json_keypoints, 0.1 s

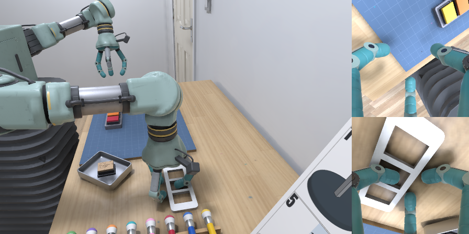R 625 -338 0, 1 0 -100, -98 -19 -1, 34, tips 0 -25 132, 22 13 133, -22 12 133. L 387 167 126, 10 -33 -94, 17 -92 34, 65, tips 0 40 147, 35 -20 146, -35 -20 147. Base. Camera 669 -758 412, -3 88 -47, 100 2 -3
{"right": {"points": [624.5, -338.3, 120.0, 651.8, -333.2, 0.2, 598.8, -343.7, -0.2], "thumb": [0.0, -24.7, 132.2], "index": [22.0, 12.7, 132.9], "middle": [-21.7, 12.3, 132.5]}, "left": {"points": [375.4, 206.4, 238.4, 394.4, 127.4, 140.4, 379.5, 206.2, 111.1], "thumb": [0.0, 40.5, 146.7], "index": [35.3, -20.5, 146.4], "middle": [-35.3, -20.4, 146.7]}, "base": [0.0, 0.0, 0.000]}

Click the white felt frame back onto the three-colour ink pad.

{"right": {"points": [624.3, -338.2, 117.9, 650.2, -333.3, -2.1, 598.5, -343.6, -2.1], "thumb": [0.0, -22.5, 132.8], "index": [20.1, 11.8, 132.9], "middle": [-19.7, 11.4, 132.5]}, "left": {"points": [376.4, 206.4, 238.3, 395.4, 127.4, 140.1, 380.5, 206.3, 111.0], "thumb": [0.0, 40.6, 146.7], "index": [35.4, -20.4, 146.4], "middle": [-35.2, -20.7, 146.5]}, "base": [0.1, -0.1, 0.000]}
